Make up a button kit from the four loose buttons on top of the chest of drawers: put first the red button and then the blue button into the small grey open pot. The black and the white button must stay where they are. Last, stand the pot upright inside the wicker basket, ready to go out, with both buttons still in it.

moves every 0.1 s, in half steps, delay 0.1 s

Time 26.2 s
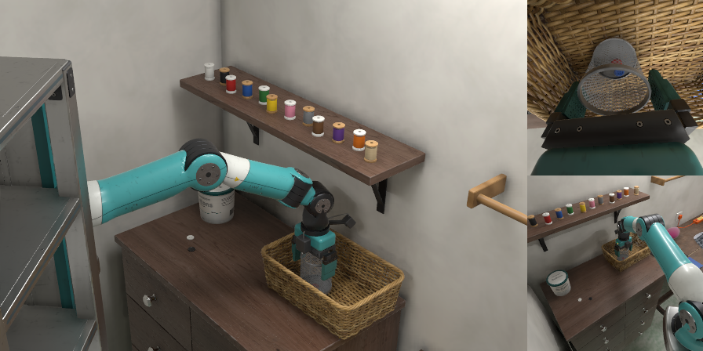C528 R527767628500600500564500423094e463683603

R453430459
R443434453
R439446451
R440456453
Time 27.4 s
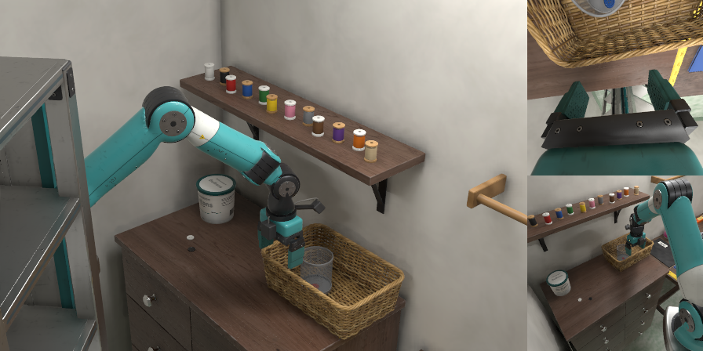C528 R506747611500600500564500423094e448648592

hold
hold
hold
hold
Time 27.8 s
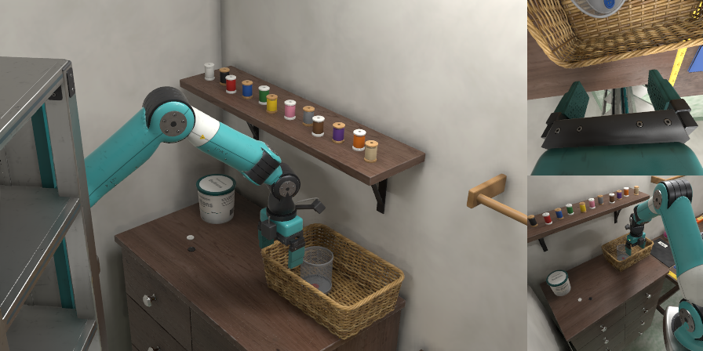C528 R506747611500600500564500423094e448649592

hold
hold
hold
hold
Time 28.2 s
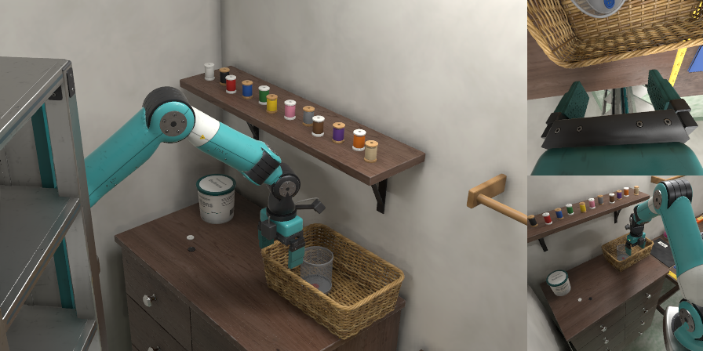C528 R506747611500600500564500423094e448649592

done
